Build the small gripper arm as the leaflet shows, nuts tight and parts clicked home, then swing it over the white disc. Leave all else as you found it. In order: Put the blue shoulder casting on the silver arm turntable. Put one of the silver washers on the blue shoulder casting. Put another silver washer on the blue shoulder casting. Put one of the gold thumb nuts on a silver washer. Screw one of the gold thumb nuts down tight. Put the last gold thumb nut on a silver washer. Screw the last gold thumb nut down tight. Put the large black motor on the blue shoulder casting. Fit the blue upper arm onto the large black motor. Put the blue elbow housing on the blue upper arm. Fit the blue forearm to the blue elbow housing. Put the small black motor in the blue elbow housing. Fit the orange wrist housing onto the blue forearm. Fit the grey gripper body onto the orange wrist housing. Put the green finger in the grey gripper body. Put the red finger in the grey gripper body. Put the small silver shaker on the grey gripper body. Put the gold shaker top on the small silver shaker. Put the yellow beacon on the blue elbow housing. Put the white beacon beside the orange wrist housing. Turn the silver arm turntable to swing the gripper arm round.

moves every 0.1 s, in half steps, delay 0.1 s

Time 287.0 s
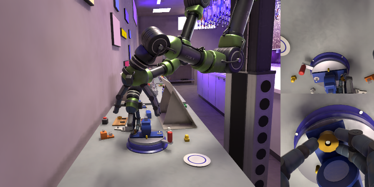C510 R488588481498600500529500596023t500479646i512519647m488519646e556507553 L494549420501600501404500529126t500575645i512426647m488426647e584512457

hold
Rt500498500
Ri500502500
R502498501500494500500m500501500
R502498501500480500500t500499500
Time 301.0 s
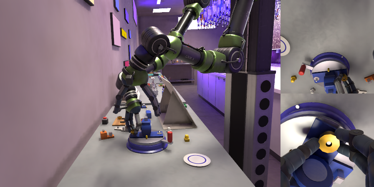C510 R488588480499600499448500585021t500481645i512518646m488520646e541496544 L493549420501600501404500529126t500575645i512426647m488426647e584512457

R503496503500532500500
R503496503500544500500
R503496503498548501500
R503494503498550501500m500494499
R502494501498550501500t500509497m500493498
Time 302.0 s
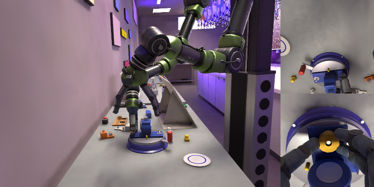C510 R488588481499600500508500600020t500481645i512518646m488518647e553506551 L493549420501600501404500529126t500575645i512426647m488426647e584512457

R502494501498548501500
R502496501500534500500
hold
hold
hold
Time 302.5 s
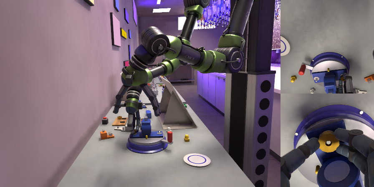C510 R488588481499600501529500596020t500481645i512518646m488518647e555507552 L493549420501600501404500529126t500575645i512426647m488426647e584512457

hold
Rt500507497i500494498m500495498
R503494503t500502500i500498500m500498500
Rt500499500i500501500m500501500
Rt500498500i500502500m500502500
Rt500497500i500504500m500504500
Rt500497500
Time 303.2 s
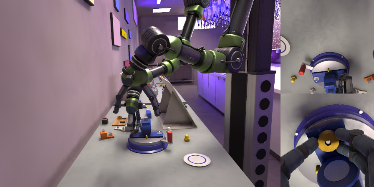C510 R488588481498600501529500596024t500479646i512520647m488520647e556507552 L493549420501600501404500529126t500575645i512426647m488426647e584512457

Ri500503500
Ri500501500
R501498502498496501500t500499500i500501500
R501498502500482500500
R503498503500468500500
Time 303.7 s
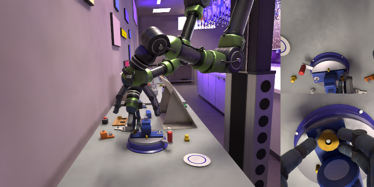C510 R488588481498600500528500596030t500476646i512523647m488523647e556507552 L493549420501600501404500529126t500575645i512426647m488426647e584512457

R502498501500458500500
R503500503500452500500
R502498501500450500500
R503498503500450500500
R502496501500450500500
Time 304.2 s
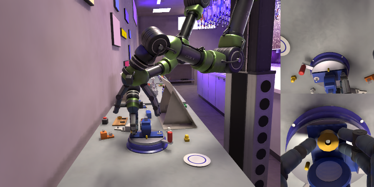C510 R488588481498600500498500600030t500476646i512523647m488523647e552505551 L493549420501600501404500529126t500575645i512426647m488426647e584512457

R502498501499450498500
R501496502499450498500
R501496502499450498500
R502496501500450500500
R502498501500454500500
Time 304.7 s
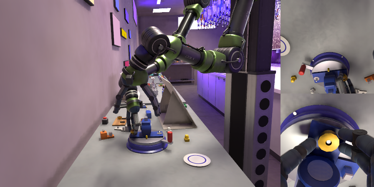C510 R488588480498600500460500592030t500476646i512523647m488523647e544499546 L493549420501600501404500529126t500575645i512426647m488426647e584512457

R505498503500468500500
hold
hold
hold
hold
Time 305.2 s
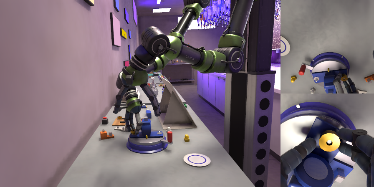C510 R488588480498600500447500585030t500476646i512523647m488523647e542497544 L494549420501600501404500529126t500575645i512426647m488426647e584512457

Rt500505500i500495500m500494500
hold
Rt500505500i500495500m500494500
Rt500505500i500499500m500500499
Rt500502499i500498499m500497498
Rt500505498i500495498m500493498
Rt500508496i500491497m500490497
Rt500507497i500493498m500491498
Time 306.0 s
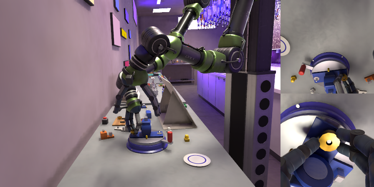C510 R488588480499600500447500585021t500482645i512519647m488519647e542497544 L493549420501600501404500529126t500575645i512426647m488426647e584512457

R502498501498504501500
R501498502498516501500
R501498502500532500500
R501498502500542500500t500508498i500493498
R501498502500548500500t500507498i500494498m500493498
R501496502498550501500
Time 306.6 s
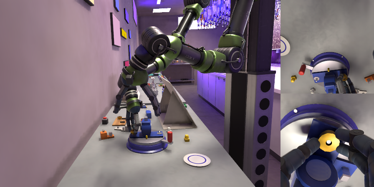C510 R488588480499600500466499594021t500482645i512519646m488519647e545500547 L494549420501600501404500529126t500575645i512426647m488426647e584512457

R501498502498550501500
R501498504498550501500
R501498504500550500500
R501498504500550500500
R503498503500550500500
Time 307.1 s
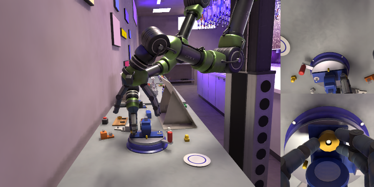C510 R488588481499600500497500600021t500481645i512519646m488519647e550504550 L494549420501600501404500529126t500575645i512426647m488426647e584512457

R502498501499550502500
R502498501499546502500
R502498501498532501500t500508497i500494498m500493498
R502496501500518500500
Rt500509497i500493498m500492498
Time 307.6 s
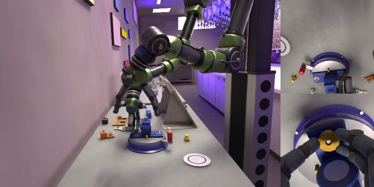C510 R488588481499600500529500596020t500481645i512519646m488518647e555507552 L493549420501600501404500529126t500575645i512426647m488426647e584512457

Rt500507498i500495499m500494498
Rt500508497i500494498m500493498
Rt500507498i500495498m500494498
Rt500503499i500497499m500497499
Rt500499500i500501500m500501500
Rt500498500i500502500m500502500
Rt500497500i500503500m500503500
Rt500497500i500504500m500503500
Rm500503500
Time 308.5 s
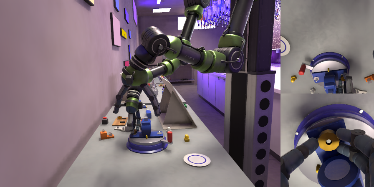C510 R488588480499600501529500596026t500479645i512522647m488521647e556507552 L494549420501600501404500529126t500575645i512426647m488426647e584512457

hold
Rt500499500i500500499
R501500504498490501500t500499500i500499500
R501500502500474500500t500499500
R501498502500462500500
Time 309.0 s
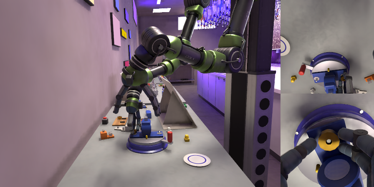C510 R488588480498600500527500596030t500476645i512523646m488523647e556507552 L493549420501600501404500529126t500575645i512426647m488426647e584512457

R501498502500454500500
R501498502500450500500
R502498501500450500500
R502496501500450500500
R503498503500450500500
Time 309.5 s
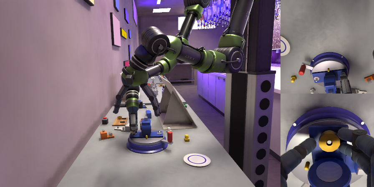C510 R488588480498600500491499600031t500476645i512523647m488523647e550504550 L493549420501600501404500529126t500575645i512426647m488426647e584512457

R503496503499450498500
R503498503499450498500
R503496503499450498500
R503498503500450500500
R503498503500460500500
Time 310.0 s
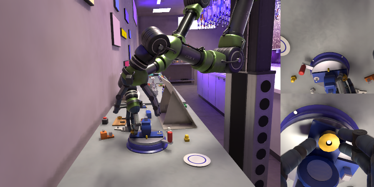C510 R488588480498600500460500592031t500476645i512523647m488523647e545500547 L493549420501600501404500529126t500575645i512426647m488426647e584512457

hold
hold
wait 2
Rt500501500i500499500m500498499
Rt500505500i500495500m500494499
Rm500494500
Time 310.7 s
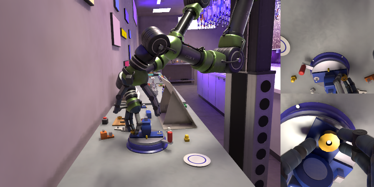C510 R488588480499600500447500585030t500476645i512523647m488523647e541496544 L494549420501600501404500529126t500575645i512426647m488426647e584512457

Rt500505500i500495500
Rt500505500i500498500m500501500
Rt500503499i500498499m500497499
Rt500506497i500495498m500493497
Rt500507497i500494498m500492497
Rt500506498
R502496501498510501500t500506498i500494498m500493498
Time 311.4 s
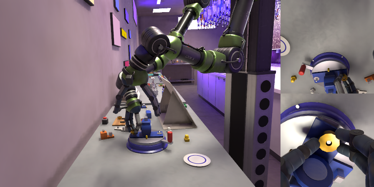C510 R488588480499600500447500585021t500481645i512519646m488520646e541496544 L493549420501600501404500529126t500575645i512426647m488426647e584512457

R502498501498524501500
R502498501498538501500
R502496501500546500500
R503496503500550500500
R503496503500550500500
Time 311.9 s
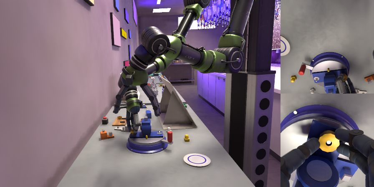C510 R488588480499600500466500594021t500481645i512518646m488520646e545500547 L493549420501600501404500529126t500575645i512426647m488426647e584512457

R503496503498550501500
R501498504498550501500t500508497i500493498m500492498
R501498504498550501500t500509497i500492498
R501498504500550500500t500510497m500492498
R501498504500550500500
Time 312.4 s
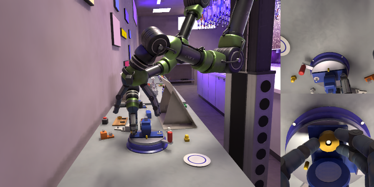C510 R488588481499600500505500600020t500481645i512518646m488519646e552505551 L494549420501600501404500529126t500575645i512426647m488426647e584512457

R501498502500550500500
R501498502501540502500
Rt500508497i500494498m500494498
R503498503499512502500t500507498i500495499
R503498503498504501500
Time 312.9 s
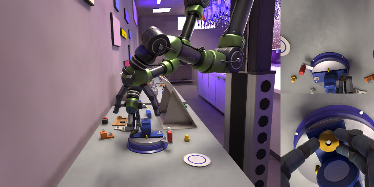C510 R488588481499600501528500596020t500481645i512518646m488519646e555507552 L494549420501600501404500529126t500575645i512426647m488426647e584512457

Rm500495499
R501498504500500500500i500495498
Rt500505498i500496499m500496499
Rt500501500i500499500m500499500
R502498501t500499500i500501500m500501500
Rt500498500i500503500m500502500
Rt500497500i500504500m500504500
Rt500497500i500504500
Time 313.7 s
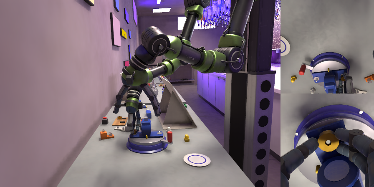C510 R488588481498600500529500596025t500479645i512520647m488520647e556507552 L494549420501600501404500529126t500575645i512426647m488426647e584512457

hold
Ri500502500
R501498504500496500500t500499500
R501498504500482500500
R501498504500468500500
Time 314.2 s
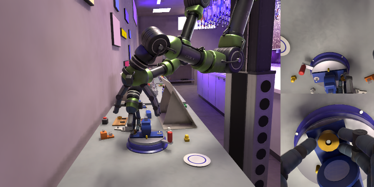C510 R488588481498600500527500596031t500476646i512524647m488523647e555507552 L494549420501600501404500529126t500575645i512426647m488426647e584512457

R502498501500456500500
R502498499500452500500
R502498499500450500500
R502498501500450500500
R502496501499450498500
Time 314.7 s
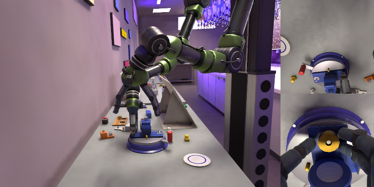C510 R488588480498600500494500600031t500476646i512524647m488523647e551504550 L493549420501600501404500529126t500575645i512426647m488426647e584512457

R503498503499450498500
R501496504499450498500
R501498504500450500500
R503496503500450500500
R503496503500454500500
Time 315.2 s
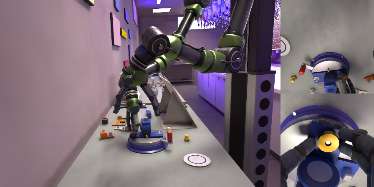C510 R488588481498600500460500591031t500476646i512524647m488523647e544499546 L493549420501600501404500529126t500575645i512426647m488426647e584512457

R503496503499468498500
hold
hold
hold
hold
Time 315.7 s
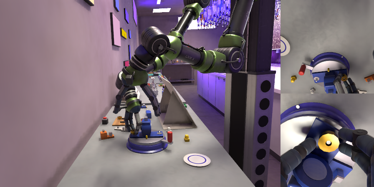C510 R488588481499600499447500585031t500476646i512524647m488523647e541496544 L494549420501600501404500529126t500575645i512426647m488426647e584512457

Rt500505500i500494500m500494500
hold
Rt500505500i500494500m500494500
Rt500505500i500494500m500499500
R502498501500504500500t500502499i500498499m500497499
R502498501501518502500t500506498i500496498m500494498
R502498501501532502500t500509496i500493497m500491497
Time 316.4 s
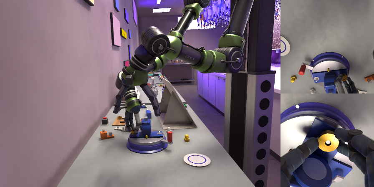C510 R488588481499600499448500586023t500480646i512518647m488520647e541496544 L494549420501600501404500529126t500575645i512426647m488426647e584512457

R504498501498544501500t500508497i500494498
R504496501498548501500
R502496501498550501500i500494498
R503498503498550501500t500508497i500493498m500491497
R503498503500550500500t500509497i500492497m500490497
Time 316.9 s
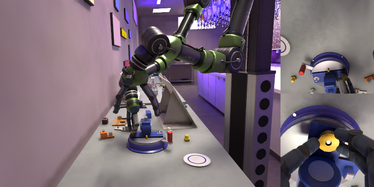C510 R488588481499600500476500597021t500481645i512518647m488519647e548503549 L493549420501600501404500529126t500575645i512426647m488426647e584512457

R503498503500550500500t500510496i500491497
R502498501500550500500
R502498501498550501500
R501498502499550502500
R501496502499546502500
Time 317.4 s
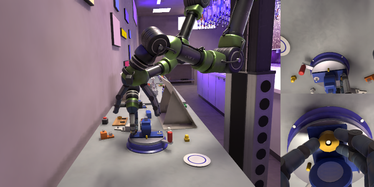C510 R488588481499600500508500600020t500481645i512517646m488518647e553506551 L493549420501600501404500529126t500575645i512426647m488426647e584512457

R502496501500532500500
R502496501500518500500t500509497i500493497m500491497
Rt500508498i500493498m500492498
Rt500509497m500491497
Rt500510497i500492498
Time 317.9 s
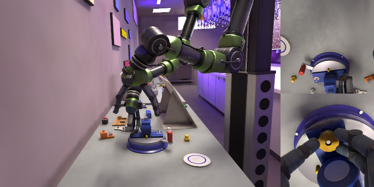C510 R488588481499600501529500596020t500481645i512518646m488518647e556507552 L493549420501600501404500529126t500575645i512426647m488426647e584512457

Rt500508498i500493498m500492498
Rt500504499i500497499m500496499
Rt500499500i500501500m500501500
Rt500498500i500502500m500502500
Rt500497500i500503500m500503500
Rt500496500i500504500m500503500
R501498502t500498500
hold
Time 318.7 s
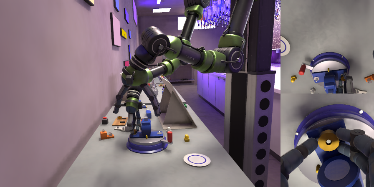C510 R488588480499600500529500596028t500477645i512522647m488522647e556507552 L494549420501600501404500529126t500575645i512426647m488426647e584512457

Rm500501500
R501498504500490500500t500499500
R503498503500474500500
R503498503500462500500m500500499
R503498503498454501500
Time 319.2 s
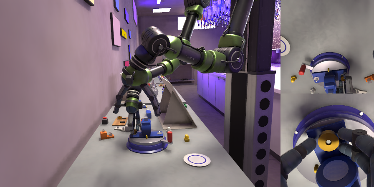C510 R488588481498600501519500598031t500476645i512523647m488523647e554506552 L494549420501600501404500529126t500575645i512426647m488426647e584512457

R503498503498452501500
R503500503500450500500
R502498501500450500500
R502498501500450500500
R502498501499450498500
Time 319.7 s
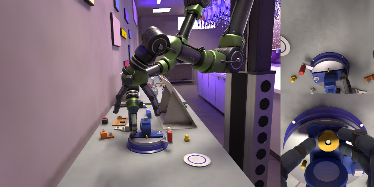C510 R488588481498600500487500599031t500476645i512523647m488523646e550504550 L493549420501600501404500529126t500575645i512426647m488426647e584512457

R501498502499450498500
R501496504500450500500
R504496505500450500500
R506496505500460500500
hold
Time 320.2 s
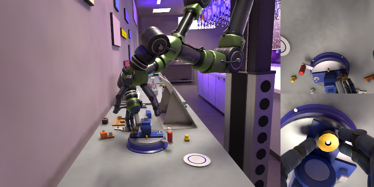C510 R488588481498600499451500587031t500476645i512523647m488523646e543498545 L493549420501600501404500529126t500575645i512426647m488426647e584512457

hold
R501498504500496500500
hold
hold
hold
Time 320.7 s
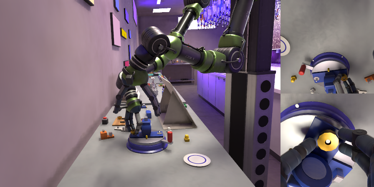C510 R488588481499600499447500585031t500476645i512523647m488523646e542497544 L494549420501600501404500529126t500575645i512426647m488426647e584512457

Rt500505500i500494500m500496500
hold
Rt500505500i500494500m500496500
Rt500500499i500497500m500496500
R502498501500504500500i500499499m500496500
R502498501500518500500t500502499i500497499m500499500
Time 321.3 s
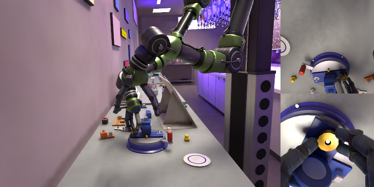C510 R488588481499600499447500585024t500478645i512519647m488519647e542497544 L493549420501600501404500529126t500575645i512426647m488426647e584512457

R502498499500532500500t500507498i500494498m500498499
R502498499500544500500t500510498i500492498m500496498
R502498499498548501500t500508498m500495498
R502498501498550501500m500494498
R502498501498550501500
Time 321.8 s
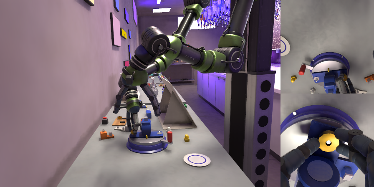C510 R488588481499600500473500596021t500481645i512518647m488519646e547501548 L494549420501600501404500529126t500575645i512426647m488426647e584512457

R502498501500550500500t500507498i500491497
R502496501500550500500t500508498m500493498
R502498501500550500500t500509497i500490496
R502498501498550501500m500492498
R502496501499550502500
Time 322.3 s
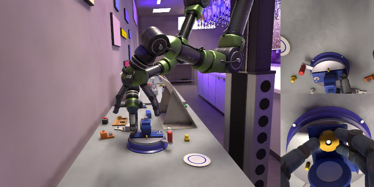C510 R488588481499600500505500600020t500481645i512518647m488519646e551505550 L493549420501600501404500529126t500575645i512426647m488426647e584512457

R502496501499546502500i500490497m500492497
R502496501501532502500
R502496501500518500500
hold
hold
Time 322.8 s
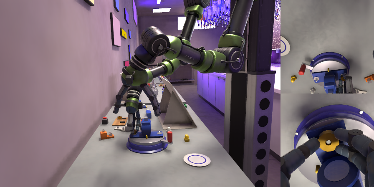C510 R488588481499600500529500596020t500481645i512518647m488518646e556507552 L493549420501600501404500529126t500575645i512426647m488426647e584512457

hold
Rm500493498
Rt500504499i500495499m500497499
Rt500499500i500501500m500501500
Rt500498500i500502500m500502500
Rt500497500i500503500m500503500
Rt500497500i500503500m500503500
R501498502
Rm500501500
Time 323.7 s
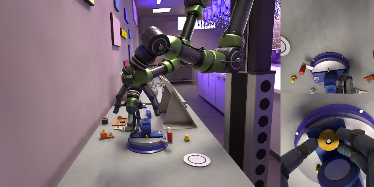C510 R488588480499600500530500596027t500478645i512522647m488521646e556507552 L494549420501600501404500529126t500575645i512426647m488426647e584512457

hold
R501498504500490500500
R501500504500474500500i500501499
R503500503500462500500t500499500m500501500
R502500501500454500500
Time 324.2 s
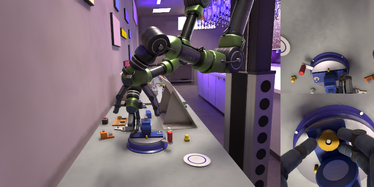C510 R488588481499600501522500598029t500477645i512523647m488522646e555507552 L494549420501600501404500529126t500575645i512426647m488426647e584512457

R502498501500450500500
R502498501500450500500
R502496501498450501500
R502498501500450500500
R503498503499450498500
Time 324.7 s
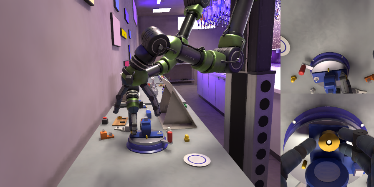C510 R488588480498600500487500599031t500476645i512523646m488523647e550504550 L493549420501600501404500529126t500575645i512426647m488426647e584512457

R503498503499450498500
R503498503499450498500
R503498503500450500500
R501496502500460500500
hold
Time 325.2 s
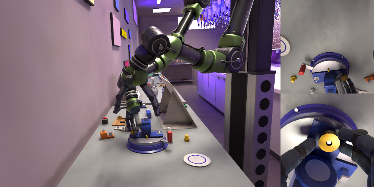C510 R488588480498600499451500587031t500476645i512523646m488523647e542497545 L493549420501600501404500529126t500575645i512426647m488426647e584512457

hold
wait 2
R503498503
R503500503
R501502504
hold
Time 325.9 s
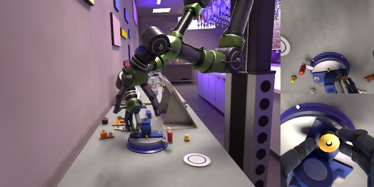C510 R488588480499600499447500585031t500476645i512523646m488523647e541496544 L494549420501600501404500529126t500575645i512426647m488426647e584512457

hold
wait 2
Rt500504500i500495500m500495500
hold
Rt500504500m500495500
Rt500504500i500495500m500501500
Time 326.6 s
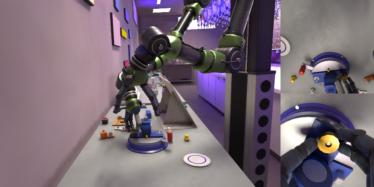C510 R488588480499600499447500585025t500478645i512520646m488521647e540496544 L494549420501600501404500529126t500575645i512426647m488426647e584512457

Rt500499500i500495500m500501500
Rt500499500
R503498503500508500500t500504499i500498499m500495499
R503498503500522500500t500508498i500496498m500493498
R503498503500538500500t500506498i500497498m500495498
R503498503498546501500t500506498i500496498m500495498
